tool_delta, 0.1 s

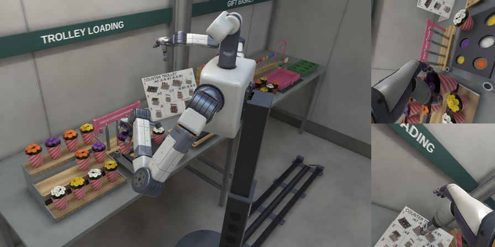R -121 646 1829, -26 91 34, -56 -43 71, 96, tips 15 -12 123, 21 106 124, 4 106 125, -13 107 122, -28 104 102. L -244 881 1242, -41 91 -9, 21 0 -98, 62, tips 15 -8 124, 23 -85 126, 7 -85 125, -10 -43 56, -22 -42 51. Base. Camera 1132, 3 53 85, 100 -6 0

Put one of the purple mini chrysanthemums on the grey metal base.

R500500500500500500500 L539460490500500500485t500485499i499507500m500508499r500500500l501500500 B500500500
